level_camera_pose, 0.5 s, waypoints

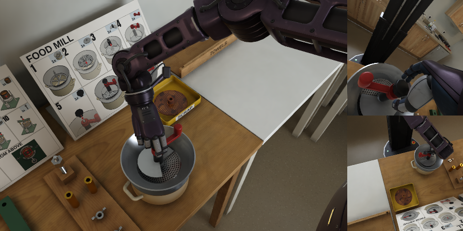R -44 599 379, 1 100 0, 36 0 -93, 46, tips 12 10 104, 20 69 106, 5 69 105, -9 34 55, -18 32 49. Base. Camera 804, 0 79 61, 100 0 0
R489650345501600500536500407046t500500500i500500500m500500500r500500500l500500500 B500500500

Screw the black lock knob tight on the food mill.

R489650345501600500536500407032t500507500i500492499m500491500r500500499
